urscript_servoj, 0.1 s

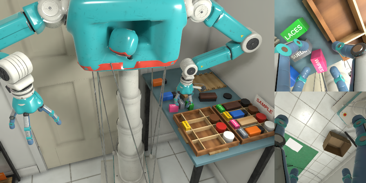R joints 37 70 -35 125 -100 98 146, 354 -333 328, 0 0 -100, 0 100 0, 126, tips 0 -73 123, 72 0 123, 0 72 123, -72 0 123. L joints -3 64 -87 135 0 -71 -70, 19 287 78, 0 -1 -100, 92 39 0, 56, tips 0 35 123, 35 0 123, 0 -35 123, -35 0 124. Torso joints 656. Base. Camera 918 -69 864, -79 10 -61, 12 99 0
servoj([0.6397, 1.2247, -0.6185, 2.1843, -1.7522, 1.7114, 2.5444]) # right
rq_move(0) # right
set_thumb([0.000, -0.073, 0.123]) # right
set_index([0.072, 0.000, 0.123]) # right
set_middle([0.000, 0.072, 0.123]) # right
set_ring([-0.072, 0.000, 0.123]) # right
servoj([-0.0540, 1.1199, -1.5151, 2.3613, -0.0016, -1.2350, -1.2144]) # left
rq_move(142) # left
set_thumb([0.000, 0.035, 0.123]) # left
set_index([0.035, 0.000, 0.123]) # left
set_middle([0.000, -0.035, 0.123]) # left
set_ring([-0.035, 0.000, 0.124]) # left
set_torso([0.656])
set_base([0.000, 0.000, 0.0000])

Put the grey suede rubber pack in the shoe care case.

servoj([0.6401, 1.2240, -0.6188, 2.1834, -1.7527, 1.7114, 2.5440]) # right
servoj([-0.1023, 1.1364, -1.6133, 2.3524, -0.1441, -1.2148, -1.3118]) # left
set_ring([-0.034, 0.000, 0.124]) # left
set_base([0.000, 0.000, 0.0003])
